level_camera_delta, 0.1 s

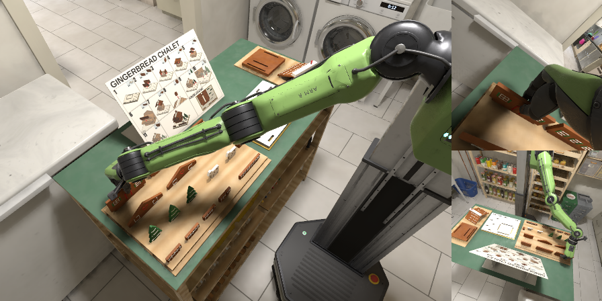R -320 761 458, 0 100 1, -80 0 61, 3, tips 15 35 124, 20 53 125, 4 53 125, -13 52 122. Base. Camera 836, -1 78 62, 100 1 0

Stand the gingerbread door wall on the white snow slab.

R501497500500500500497t502522492i500488495m501495497r501494497 B500500500
